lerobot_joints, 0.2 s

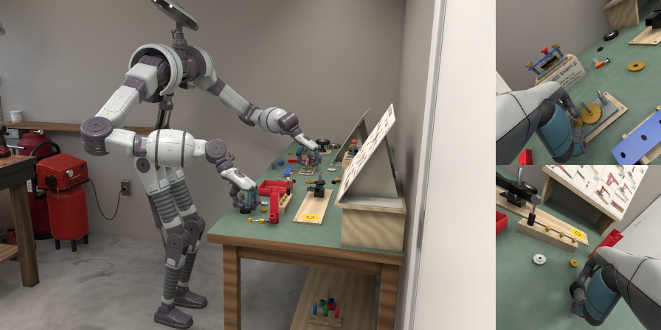R joints 1 63 -6 112 30 -56 49, 559 -521 857, 3 -2 -100, 95 -30 4, 0, tips 25 43 133, 28 71 135, 9 54 83. L joints 48 43 -53 108 25 -68 48, 678 159 870, 3 0 -100, -99 11 -3, 11, tips 24 -36 133, 26 -81 135, 9 -55 90. Torso joints 544. Base. Camera 1062 -2058 1455, -30 92 -25, 95 30 0
{"right_j1.pos": 1.4, "right_j2.pos": 63.2, "right_j3.pos": -5.7, "right_j4.pos": 111.7, "right_j5.pos": 29.6, "right_j6.pos": -56.4, "right_j7.pos": 49.4, "right_grip.pos": 0, "right_thumb_x.pos": 24.8, "right_thumb_y.pos": 42.7, "right_thumb_z.pos": 133.5, "right_index_x.pos": 27.6, "right_index_y.pos": 71.3, "right_index_z.pos": 135.4, "right_middle_x.pos": 8.8, "right_middle_y.pos": 53.7, "right_middle_z.pos": 83.1, "left_j1.pos": 47.6, "left_j2.pos": 42.9, "left_j3.pos": -52.9, "left_j4.pos": 108.3, "left_j5.pos": 24.8, "left_j6.pos": -68.1, "left_j7.pos": 48.2, "left_grip.pos": 9, "left_thumb_x.pos": 24.2, "left_thumb_y.pos": -36.1, "left_thumb_z.pos": 133.3, "left_index_x.pos": 25.8, "left_index_y.pos": -80.8, "left_index_z.pos": 135.4, "left_middle_x.pos": 8.5, "left_middle_y.pos": -54.7, "left_middle_z.pos": 90.4, "t1.pos": 544.1, "forward.pos": 0.0, "left.pos": 0.0, "turn_left.pos": 0.0}

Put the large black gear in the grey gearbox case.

{"right_j1.pos": 1.5, "right_j2.pos": 63.1, "right_j3.pos": -5.8, "right_j4.pos": 111.7, "right_j5.pos": 29.6, "right_j6.pos": -56.4, "right_j7.pos": 49.4, "right_grip.pos": 0, "right_thumb_x.pos": 24.8, "right_thumb_y.pos": 51.2, "right_thumb_z.pos": 129.5, "right_index_x.pos": 28.6, "right_index_y.pos": 63.9, "right_index_z.pos": 131.4, "right_middle_x.pos": 8.8, "right_middle_y.pos": 53.6, "right_middle_z.pos": 80.4, "left_j1.pos": 47.6, "left_j2.pos": 42.9, "left_j3.pos": -52.9, "left_j4.pos": 108.3, "left_j5.pos": 24.8, "left_j6.pos": -68.1, "left_j7.pos": 48.2, "left_grip.pos": 10, "left_thumb_x.pos": 24.1, "left_thumb_y.pos": -36.2, "left_thumb_z.pos": 133.3, "left_index_x.pos": 25.5, "left_index_y.pos": -80.8, "left_index_z.pos": 135.3, "left_middle_x.pos": 8.5, "left_middle_y.pos": -54.9, "left_middle_z.pos": 92.3, "t1.pos": 544.0, "forward.pos": 0.0, "left.pos": -0.1, "turn_left.pos": 0.0}
